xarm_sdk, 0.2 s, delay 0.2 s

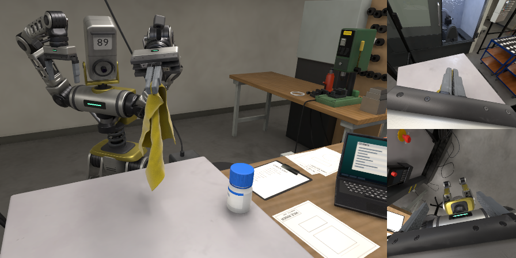R 279 6 229, 0 0 -100, 0 -100 0, 110. L 597 547 320, 85 30 -43, 27 -95 -12, 2. Camera 1148 833 473, -88 -30 -37, -33 94 2
right.set_servo_cartesian([279.1, 6.3, 228.9, -179.9, 0.0, 0.0])
right.set_gripper_position(850)
left.set_servo_cartesian([596.7, 546.7, 320.3, -164.8, -63.7, 2.4])
left.set_gripper_position(19)

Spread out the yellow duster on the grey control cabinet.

right.set_servo_cartesian([279.3, 6.4, 228.8, -179.9, 0.0, 0.0])
left.set_servo_cartesian([596.8, 546.8, 319.6, -164.9, -63.6, 2.5])
left.set_gripper_position(0)
